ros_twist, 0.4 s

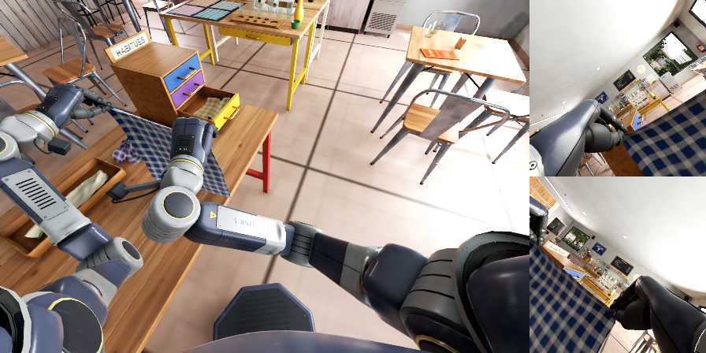R 471 120 334, 73 -5 -68, 68 -5 73, 0, tips 15 46 124, 22 53 126, 4 49 125, -11 45 120, -27 49 109. L 609 378 335, 69 -25 -68, -64 24 -73, 0, tips 17 -50 123, 25 -53 127, 4 -42 123, -13 -47 122, -28 -49 109. Base. Head -6 54. Camera 106 -5 662, 58 -6 -81, -10 -100 0

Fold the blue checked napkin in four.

right_twist: {linear: {x: 0.040, y: -0.022, z: -0.051}, angular: {x: 0.00, y: 0.05, z: -0.02}}
right_gripper: {position: 0.000}
right_thumb: {thumb_x: 0.000, thumb_y: 0.000, thumb_z: 0.000}
right_index: {index_x: 0.000, index_y: 0.000, index_z: 0.000}
right_middle: {middle_x: 0.000, middle_y: 0.000, middle_z: 0.000}
right_ring: {ring_x: 0.000, ring_y: 0.000, ring_z: 0.000}
right_little: {little_x: 0.000, little_y: 0.000, little_z: 0.000}
left_twist: {linear: {x: 0.040, y: -0.021, z: -0.049}, angular: {x: 0.00, y: 0.04, z: 0.00}}
left_gripper: {position: 0.000}
left_thumb: {thumb_x: 0.000, thumb_y: 0.000, thumb_z: 0.000}
left_index: {index_x: 0.000, index_y: 0.000, index_z: 0.000}
left_middle: {middle_x: 0.000, middle_y: 0.000, middle_z: 0.000}
left_ring: {ring_x: 0.000, ring_y: 0.000, ring_z: 0.000}
left_little: {little_x: 0.000, little_y: 0.000, little_z: 0.000}
cmd_vel: {linear: {x: 0.000, y: 0.000}, angular: {z: 0.000}}
head: {pan: 0.00, tilt: 0.00}
